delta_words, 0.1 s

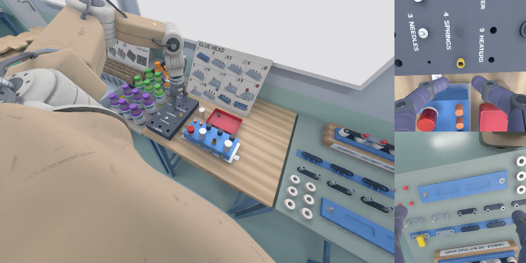R 613 304 -60, 0 100 0, -72 0 70, 126, tips 0 -74 146, 0 74 147. L -84 502 502, 0 100 0, 51 0 86, 27, tips 0 22 146, 0 -22 147. Base. Head 44 55. Camera 579, 0 82 57, 100 0 0

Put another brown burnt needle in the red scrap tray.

R right 0 tipaway 0 L right 16 up 20 near 16 tipaway 0 open 1t500500500i500499500
